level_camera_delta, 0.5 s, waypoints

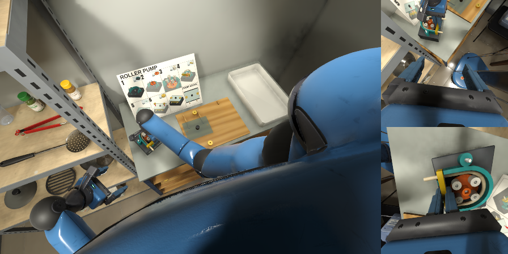R -187 841 370, -1 100 -1, -71 0 71, 11. L -282 656 130, 27 82 51, 75 15 -64, 94. Camera 912, 0 88 47, 100 0 0

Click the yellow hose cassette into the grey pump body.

R500498500500500500515 L500500500
